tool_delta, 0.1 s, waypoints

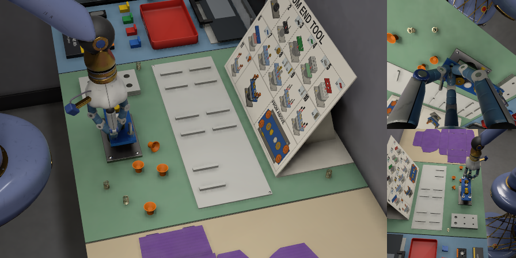R -183 986 1041, 4 100 -2, -27 3 96, 4, tips 0 -11 147, 8 5 146, -9 5 146. Base. Camera 1092, 0 69 73, 100 0 0

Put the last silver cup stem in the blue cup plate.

R500500500500501499501t500499500i501500500m499501500 B500499500
